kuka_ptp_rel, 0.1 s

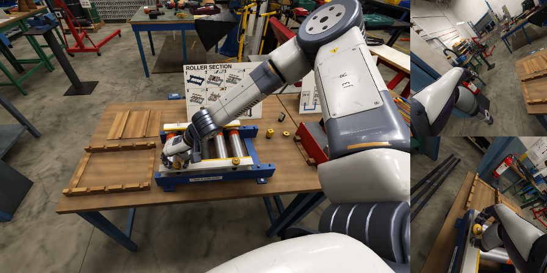R joints 114 35 -145 114 61 -11 41, 489 -112 131, 0 0 -100, 55 83 0, 38, tips 15 20 124, 23 73 125, 6 73 125, -10 40 66, -22 39 59. L joints 111 98 -72 130 79 -70 35, 440 395 485, 42 0 -91, -91 0 -42, 96, tips 15 12 123, 21 -106 124, 4 -106 125, -13 -107 122, -28 -104 102. Torso joints 798. Base. Camera 121 -37 660, 61 -31 -72, -45 -89 0

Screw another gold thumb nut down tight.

R: PTP_REL {A1 0.14, A2 0.12, A3 -0.21, A4 -0.42, A5 10.48, A6 1.01, A7 -12.17}
L: PTP_REL {A1 0.07, A2 -0.22, A3 0.13, A4 0.11, A5 -0.06, A6 -0.27, A7 0.24}
